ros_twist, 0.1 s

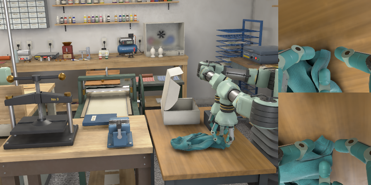R 396 -44 38, 0 6 -100, -74 67 4, 34, tips 0 -25 146, 21 12 146, -21 12 146. L 411 58 39, 0 -5 -100, -17 98 -5, 34, tips 0 25 146, 22 -12 146, -22 -12 147. Base. Camera 860 1265 622, -6 -96 -27, -100 7 -3

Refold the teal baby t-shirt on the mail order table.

right_twist: {linear: {x: 0.000, y: -0.002, z: -0.033}, angular: {x: 0.00, y: 0.00, z: 0.00}}
right_gripper: {position: 0.034}
right_thumb: {thumb_x: 0.000, thumb_y: 0.000, thumb_z: 0.000}
right_index: {index_x: 0.000, index_y: 0.000, index_z: 0.000}
right_middle: {middle_x: 0.000, middle_y: 0.000, middle_z: 0.000}
left_twist: {linear: {x: 0.001, y: 0.000, z: -0.032}, angular: {x: 0.00, y: 0.00, z: 0.00}}
left_gripper: {position: 0.034}
left_thumb: {thumb_x: 0.000, thumb_y: 0.000, thumb_z: 0.000}
left_index: {index_x: 0.000, index_y: 0.000, index_z: 0.000}
left_middle: {middle_x: 0.000, middle_y: 0.000, middle_z: 0.000}
cmd_vel: {linear: {x: 0.000, y: 0.000}, angular: {z: 0.00}}
